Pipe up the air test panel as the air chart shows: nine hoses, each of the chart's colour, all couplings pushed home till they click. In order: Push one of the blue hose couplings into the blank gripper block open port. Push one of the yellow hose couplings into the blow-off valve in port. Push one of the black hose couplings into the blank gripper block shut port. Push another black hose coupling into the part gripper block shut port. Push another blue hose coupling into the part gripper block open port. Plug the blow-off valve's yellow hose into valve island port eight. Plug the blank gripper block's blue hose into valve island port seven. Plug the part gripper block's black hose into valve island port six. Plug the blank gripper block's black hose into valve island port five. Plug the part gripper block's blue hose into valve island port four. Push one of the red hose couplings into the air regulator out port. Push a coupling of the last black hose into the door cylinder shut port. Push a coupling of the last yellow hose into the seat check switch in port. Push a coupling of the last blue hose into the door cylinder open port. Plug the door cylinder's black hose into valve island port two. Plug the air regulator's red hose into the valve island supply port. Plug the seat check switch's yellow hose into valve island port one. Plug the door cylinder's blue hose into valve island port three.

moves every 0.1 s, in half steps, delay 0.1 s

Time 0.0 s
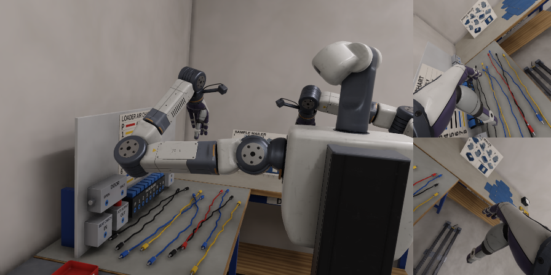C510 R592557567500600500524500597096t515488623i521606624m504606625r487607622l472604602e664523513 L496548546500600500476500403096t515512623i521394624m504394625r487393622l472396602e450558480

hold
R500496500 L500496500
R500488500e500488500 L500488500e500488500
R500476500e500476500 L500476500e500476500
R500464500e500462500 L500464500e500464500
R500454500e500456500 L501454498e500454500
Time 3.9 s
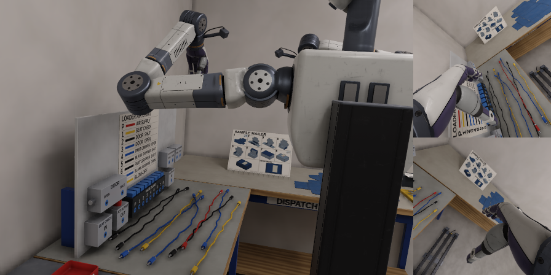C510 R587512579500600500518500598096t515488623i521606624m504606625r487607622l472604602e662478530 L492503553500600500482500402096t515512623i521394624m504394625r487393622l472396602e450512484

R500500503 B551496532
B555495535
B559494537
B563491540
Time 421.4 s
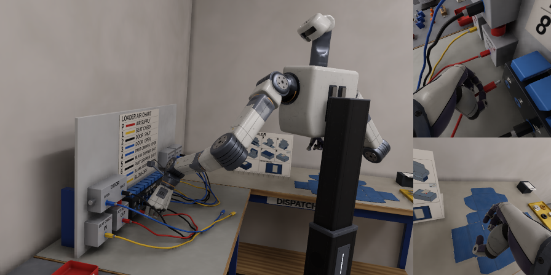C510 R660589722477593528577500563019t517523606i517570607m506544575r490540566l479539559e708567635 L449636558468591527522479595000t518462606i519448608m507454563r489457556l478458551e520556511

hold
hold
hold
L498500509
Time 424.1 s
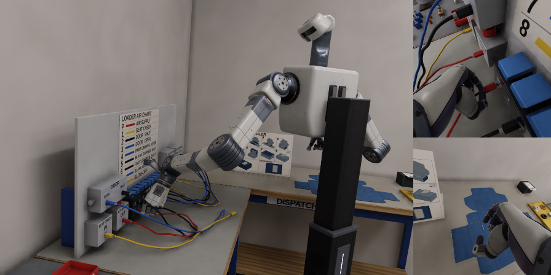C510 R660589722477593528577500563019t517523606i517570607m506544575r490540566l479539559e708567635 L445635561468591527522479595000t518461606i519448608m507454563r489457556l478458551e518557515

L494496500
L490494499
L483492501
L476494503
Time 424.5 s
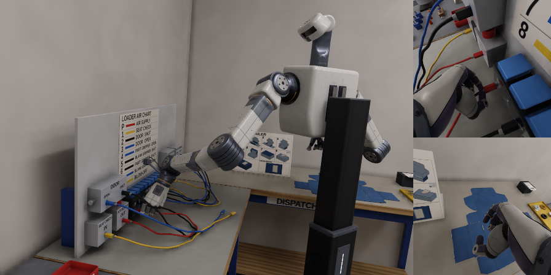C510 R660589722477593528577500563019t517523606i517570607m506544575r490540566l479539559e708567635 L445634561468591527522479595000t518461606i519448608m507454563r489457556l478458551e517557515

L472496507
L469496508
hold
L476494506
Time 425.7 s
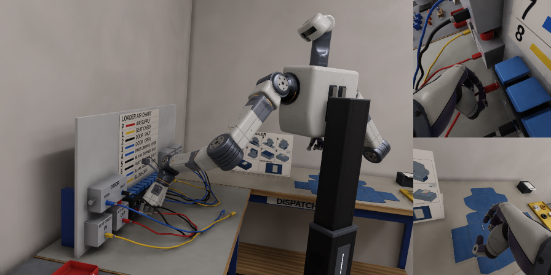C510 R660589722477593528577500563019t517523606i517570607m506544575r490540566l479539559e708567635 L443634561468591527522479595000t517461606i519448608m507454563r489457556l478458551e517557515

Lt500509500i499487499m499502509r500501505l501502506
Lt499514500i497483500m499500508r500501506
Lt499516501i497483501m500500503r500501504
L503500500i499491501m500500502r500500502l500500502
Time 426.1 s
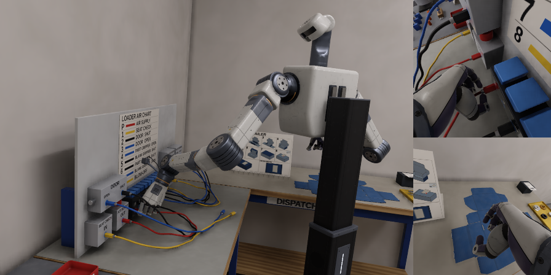C510 R660589722477593528577500563019t517523606i517570607m506544575r490540566l479539559e708567635 L443634561468591527522479595011t517471606i517434607m506456571r490459562l478460556e517557515

Lt500503500i500498500m500501503r500500502l500500502
Lr500500502
L501498498r500500502
L501494496i500501500l501500501
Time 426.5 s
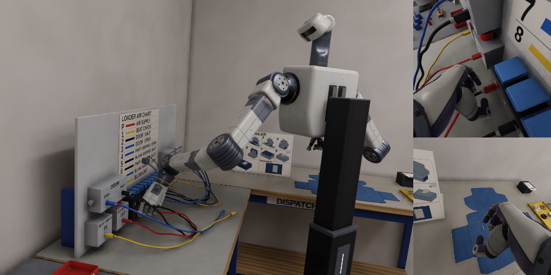C510 R660589722477593528577500563019t517523606i517570607m506544575r490540566l479539559e708567635 L443634561468591527522479595019t517477606i517429608m506457574r490459564l478460558e517557515

L502486491496500502500r500501501e494488492
L503480487489500504500r500501501l500501501
L509468484482500503500
L517458483478500504500
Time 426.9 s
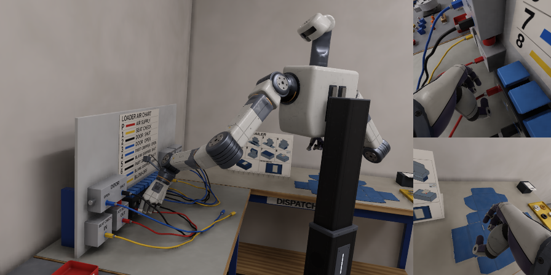C510 R660589722477593528577500563019t517523606i517570607m506544575r490540566l479539559e708567635 L444631559467591523523484596018t517477606i517430608m506457574r490460566l478461560e516555514

L537448488473506506500
L568444496468518509500l501500500e500468470
L594452514474536509500e503458460
L616470535486558504500e521458449
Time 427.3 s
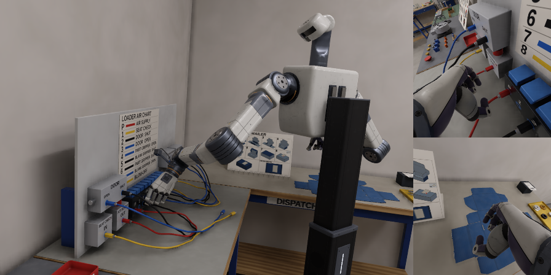C510 R660589722477593528577500563019t517523606i517570607m506544575r490540566l479539559e708567635 L453620557463593508530504595018t517477606i517430608m506457574r490460566l479461560e516551510

L624484550497572497500e536460444
L623486557504578495500
L617484558505580494500
L614486558504580493500e485434471
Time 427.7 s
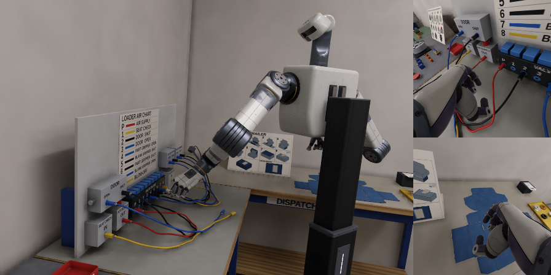C510 R660589722477593528577500563019t517523606i517570607m506544575r490540566l479539559e708567635 L478616567471593523572505570018t517477606i517430608m506457574r490460566l479461560e520542500

L611494555504578493500e476442484
L610506554502578494500e466454499
L608518553501580496500e469474508
L605530550501580496500e479492511
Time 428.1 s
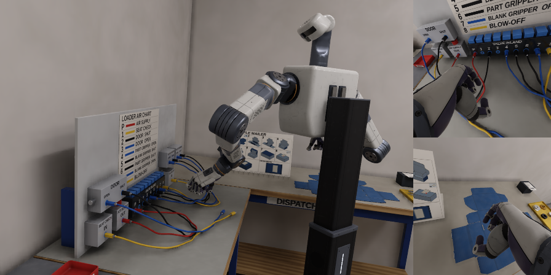C510 R660589722477593528577500563019t517523606i517570607m506544575r490540566l479539559e708567635 L501616578491593534597501522018t517477606i517430608m506457574r490460566l479461560e517531496

L602536550500580497500e492510509
L600536550501580498500e495518512
L598546549501576498500e504534514
L595568546501572498500e521554516
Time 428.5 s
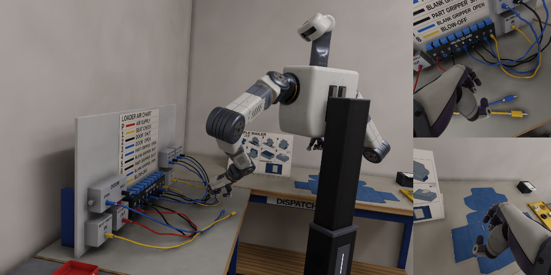C510 R660589722477593528577500563019t517523606i517570607m506544575r490540566l479539559e708568635 L522622588511593534595500468018t517477606i517430608m506457574r490460566l479461560e514533498

L575582536500556500500e532564515
L542578519500532500500e535556512
L514558505
hold
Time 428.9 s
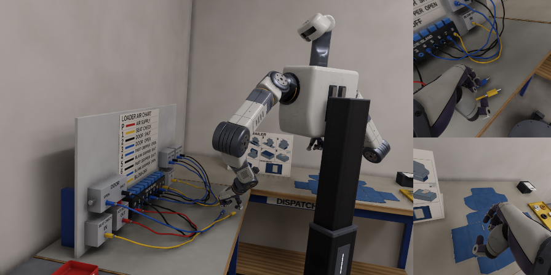C510 R660589722477593528577500563019t517523606i517570607m506544575r490540566l479539559e708568635 L536638593521594528580500440018t517477606i517430608m506457574r490460566l479461560e521545501

hold
hold
L499502502
L499504502t501495500i501505500
L500520500500496500500
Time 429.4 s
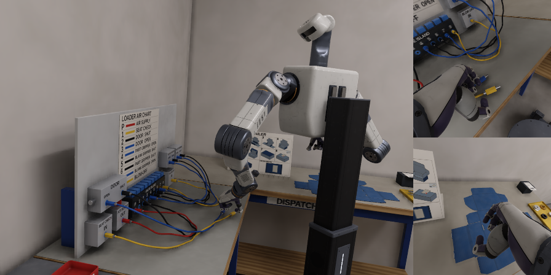C510 R660589722477593528577500563019t517523606i517570607m506544575r490540566l479539559e708568635 L536639593521593528580500440018t517477606i517430608m506457574r490460566l479461560e522546501

L501536498500492500500i500505500
L503542500t500498500i500503500
L502536501
L499520502t500498500
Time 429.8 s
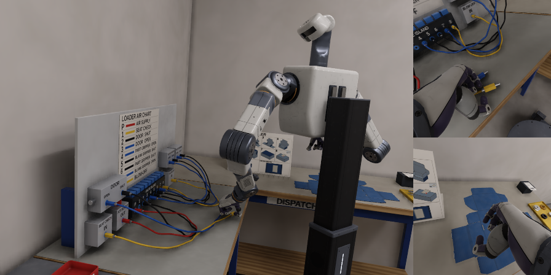C510 R660589722477593528577500563019t517523606i517570607m506544575r490540566l479539559e708568635 L536645593520593529582500443011t518472606i518435608m506457574r490460566l479461560e526550502

L500508500t500498499i501505498m500500499l500500499
Lt501493497i502510496m500500497r500500497l500500497
Lt501489495i502512494m500500497l501500497
Lt500501502i499496502m500499502r500500501l500500501
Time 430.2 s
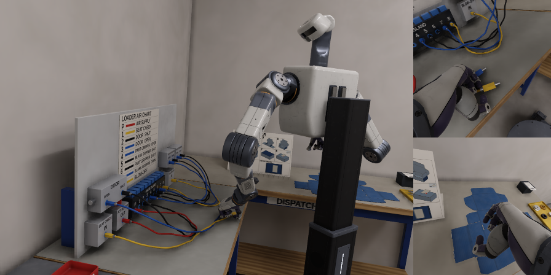C510 R660589722477593528577500563019t517523606i517570607m506544575r490540566l479539559e708568635 L536647593520593529582500443002t518466604i519443605m506457572r490460564l479461558e528552502

Lt499505503i498491504m500500502r500500502l500500502
Lt499507503i498490504m500500502r500500502
Lm500500501
hold
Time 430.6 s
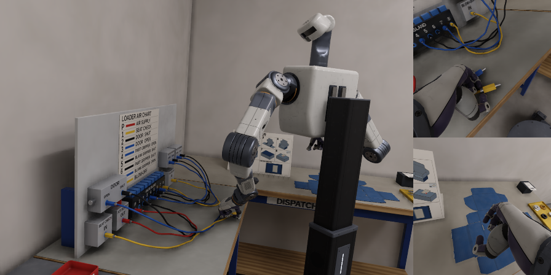C510 R660589722477593528577500563019t517523606i517570607m506544575r490540566l479539559e708568635 L536647593520593529582500443008t518469606i518436608m506457574r490460566l479461559e528552502

hold
hold
Li500500501
hold
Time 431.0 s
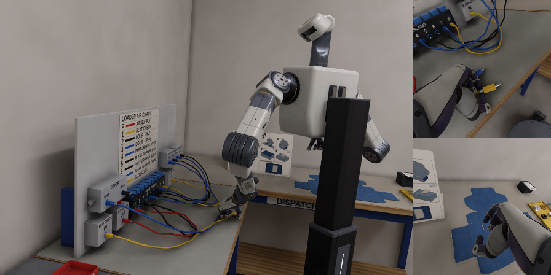C510 R660589722477593528577500563019t517523606i517570607m506544575r490540566l479539559e708568635 L536647593520593529582500443009t518470606i517435608m506457574r490460566l479461559e528552502

Lt499502501
hold
hold
Li500501500
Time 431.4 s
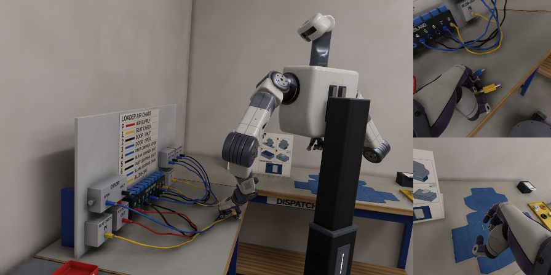C510 R660589722477593528577500563019t517523606i517570607m506544575r490540566l479539559e708568635 L536647593520593529582500443008t517470607i518436608m506457574r490460566l479461559e528552502

Lt499501501
hold
hold
Lt499501501
hold
Lt499500501
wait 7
Lt500501500
hold
hold
hold
hold
hold
hold
Lt499500500
hold
Li500500499
hold
Lt500499500
hold
Li500500501
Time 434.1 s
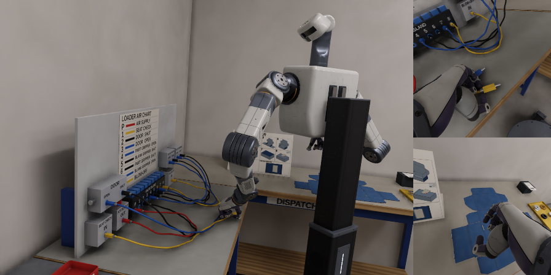C510 R660589722477593528577500563019t517523606i517570607m506544575r490540566l479539559e708568635 L536647593520593529582500443008t517469606i518436607m506457574r490460566l479461559e528552502

hold
hold
hold
hold
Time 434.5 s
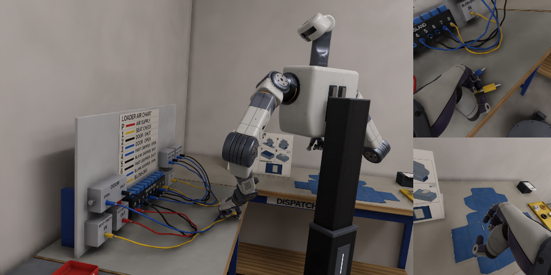C510 R660589722477593528577500563019t517523606i517570607m506544575r490540566l479539559e708568635 L536647593520593529582500443008t518469606i518437608m506457574r490460566l479461559e528552502

Lt499500500
hold
hold
hold
Li499500500
hold
Lt500501500
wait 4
Li499499501
hold
hold
hold
Lt500500501
hold
hold
L497500500
L497496500
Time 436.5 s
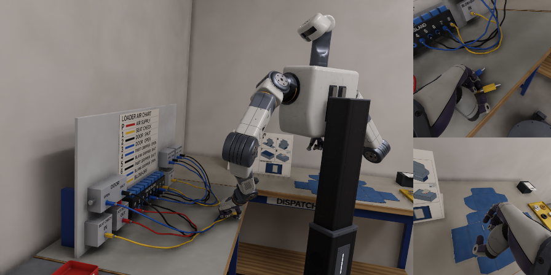C510 R660589722477593528577500563019t517523606i517570607m506544575r490540566l479539559e708568635 L536647593520593529582500443008t517469606i518437608m506457574r490460566l479461559e528552502

L497488500
L499478502
L500470500i500501499e479480497
L502458501
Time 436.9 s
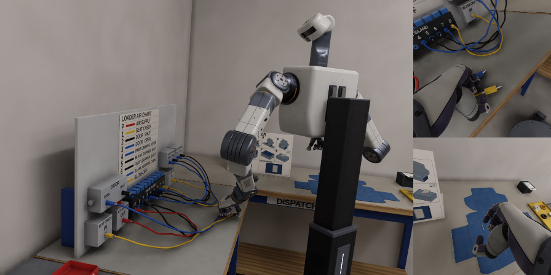C510 R660589722477593528577500563019t517523606i517570607m506544575r490540566l479539559e708568635 L535644593520593529582500443008t517470607i517436608m506457574r490460566l479461559e526550502

L500452500
L500464500
L500484500
L500496500
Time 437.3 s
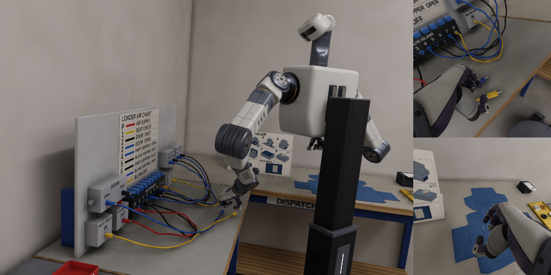C510 R660589722477593528577500563019t517523606i517570607m506544575r490540566l479539559e708567635 L535636593520594529582500443008t517470607i518437608m506457574r490460566l479461559e522545501

hold
hold
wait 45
L500528500500508500500
L503554500501514498500
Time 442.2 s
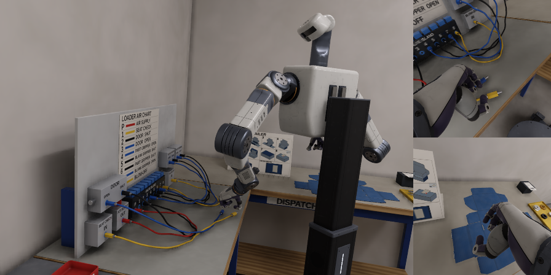C510 R660589722477593528577500563019t517523606i517570607m506544575r490540566l479539559e708567635 L535636593520593529582500442008t517470607i518437608m506457574r490460566l479461559e522545501

L500560500501512498500
L502546501500506500500
L500526500
hold
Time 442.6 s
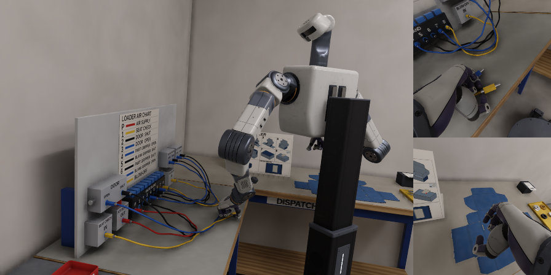C510 R660589722477593528577500563019t517523606i517570607m506544575r490540566l479539559e708567635 L536647593523593528577500437008t517470606i518437608m506457574r490460566l479461559e525551503

hold
hold
hold
Lt500496500i501505500
hold
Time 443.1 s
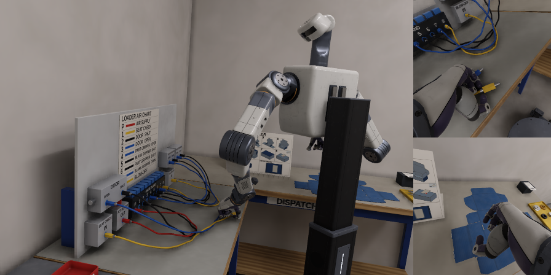C510 R660589722477593528577500563019t517523606i517570607m506544575r490540566l479539559e708567635 L536647593523593528577500437008t518469606i518437607m506457574r490460566l479461559e525550503

hold
Lt499498500i500504500
Li500504501
Lt499503501i500504501
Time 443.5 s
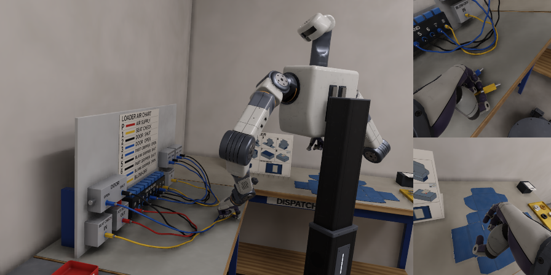C510 R660589722477593528577500563019t517523606i517570607m506544575r490540566l479539559e708567635 L536647593523593528577500437001t518465606i519443607m506457574r490460566l479461559e525550503

L500500500i501505500
Li501505500
L501496498i500505499
L501490498i500505499
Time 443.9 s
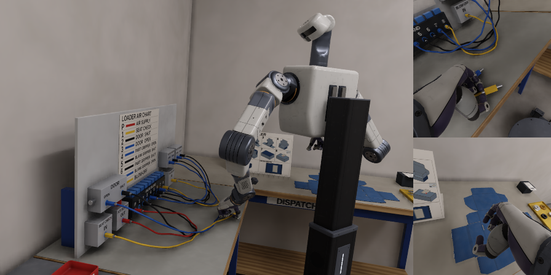C510 R660589722477593528577500563019t517523606i517570607m506544575r490540566l479539559e708567635 L536647593523593528577500437000t517468606i519448608m506457574r490460566l479461559e525550503

L500480500t500496499i500503498e483486498
L500472500t501488495i502509494m500500497r500499498l500500498
L500462500t501487494i502510493r500500497l501500497
L501452498t501491496i502509494m500500497r500500497
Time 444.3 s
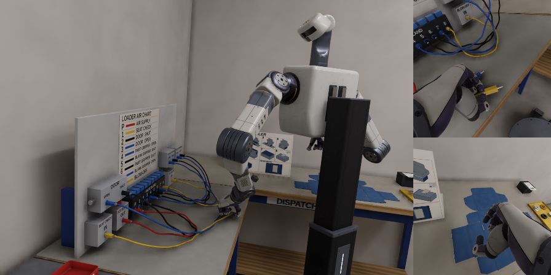C510 R660589722477593528577500563019t517523606i517570607m506544575r490540566l479539559e708567635 L536644593523593528577500437000t518466606i519450608m506457574r490460565l479461559e523548502

L501456498t501491496m500500497r500500497l501499497
L500476500m500500497r500500497
Lm500500497r500500497l500500498
Lm500500497r500500497l500500498
